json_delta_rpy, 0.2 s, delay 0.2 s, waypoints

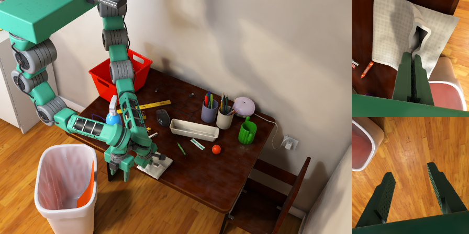R 394 -278 896, 0 -1 -100, 100 0 0, 54. L 418 -73 780, 1 37 -93, -5 -93 -37, 3. Base. Camera 966 -1025 2184, -30 64 -70, 87 49 7

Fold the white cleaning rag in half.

{"right": {"position": {"x": 0.2, "y": 0.0, "z": 0.1}, "rotation": {"roll": 0.2, "pitch": 0.2, "yaw": 0.7}, "grip": 0.53}, "left": {"position": {"x": -0.2, "y": -12.5, "z": -10.3}, "rotation": {"roll": -0.1, "pitch": -0.3, "yaw": -0.1}, "grip": 0.00}, "base": {"forward": -0.3, "left": 0.0, "turn_left": 0.0}}
